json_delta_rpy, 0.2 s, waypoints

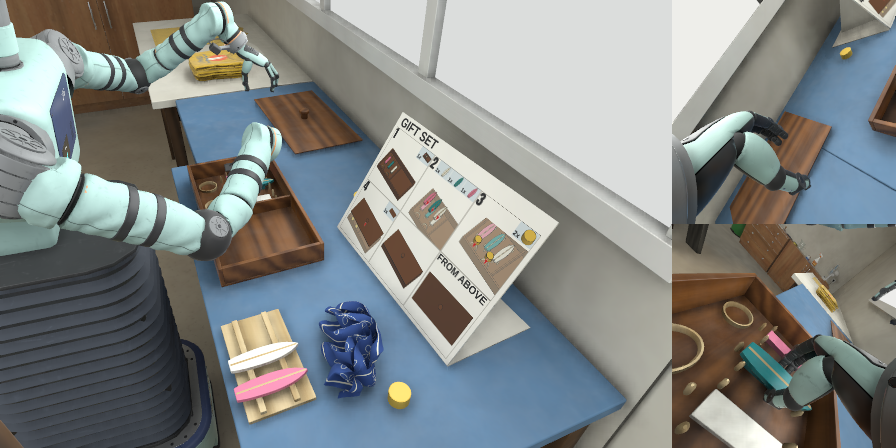R 441 138 22, -2 5 -100, -6 100 5, 31, tips 13 17 105, 17 60 105, 3 60 105. L 526 371 181, -1 0 -100, -96 28 0, 56, tips 13 -5 105, 18 -74 105, 3 -74 105. Base. Camera 319 -869 677, 26 74 -62, 95 -32 2

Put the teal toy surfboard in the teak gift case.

{"right": {"position": {"x": 0.0, "y": -0.2, "z": 0.2}, "grip": 0.42, "thumb": {"thumb_x": 0.0, "thumb_y": -2.0, "thumb_z": 0.0}, "index": {"index_x": 0.0, "index_y": 1.5, "index_z": 0.0}, "middle": {"middle_x": 0.0, "middle_y": 1.3, "middle_z": -0.1}}, "left": {"position": {"x": -0.1, "y": -0.4, "z": 0.2}, "rotation": {"roll": 0.1, "pitch": 0.0, "yaw": 0.0}, "grip": 0.70, "thumb": {"thumb_x": 0.1, "thumb_y": -0.2, "thumb_z": -0.2}, "index": {"index_x": 0.0, "index_y": -0.2, "index_z": 0.0}, "middle": {"middle_x": 0.0, "middle_y": 0.3, "middle_z": 0.1}}, "base": {"forward": 0.1, "left": 0.2, "turn_left": 0.0}}
